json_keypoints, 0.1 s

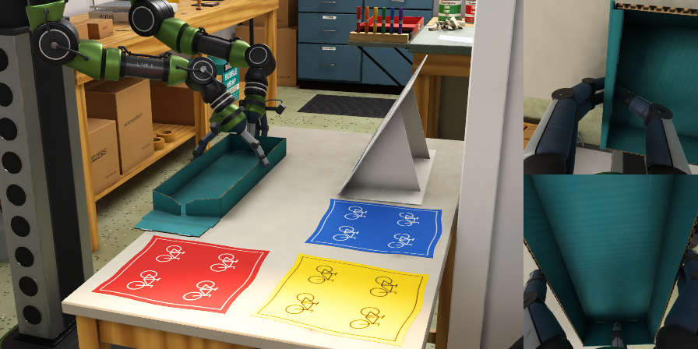R 471 -34 34, 0 0 -100, -100 0 0, 126, tips 0 -95 132, 12 93 134, -12 92 135. L 472 165 20, 0 12 -99, 0 -99 -12, 3, tips 0 10 142, 12 -10 145, -12 -10 144. Base. Camera 1118 -1645 621, -31 89 -34, 95 33 -1
{"right": {"points": [470.7, -34.4, 154.0, 544.0, -34.2, 34.2, 397.9, -34.3, 33.9], "thumb": [0.0, -95.4, 131.9], "index": [11.5, 92.9, 134.4], "middle": [-11.5, 91.9, 134.9]}, "left": {"points": [471.8, 150.6, 139.2, 471.9, 153.3, 18.7, 471.9, 176.0, 21.4], "thumb": [0.0, 10.3, 141.6], "index": [11.5, -9.6, 144.7], "middle": [-11.5, -9.8, 144.5]}, "base": [0.0, 0.0, 0.000]}

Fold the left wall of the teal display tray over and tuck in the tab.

{"right": {"points": [471.0, -35.1, 152.6, 544.0, -35.0, 32.6, 397.9, -35.0, 32.6], "thumb": [0.0, -92.4, 133.9], "index": [11.5, 91.0, 135.4], "middle": [-11.5, 89.2, 137.0]}, "left": {"points": [472.2, 147.9, 133.8, 471.7, 154.7, 13.6, 471.8, 174.5, 16.3], "thumb": [0.0, -9.2, 131.7], "index": [11.5, 9.2, 135.3], "middle": [-11.5, 8.0, 135.8]}, "base": [-0.1, 0.0, 0.000]}
